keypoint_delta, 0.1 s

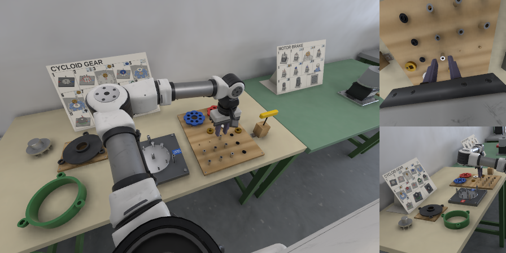R 136 489 443, -1 100 0, -94 -1 -34, 26. Base. Camera 534, 0 72 70, 100 0 0

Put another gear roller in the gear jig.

R500502499 B500500500
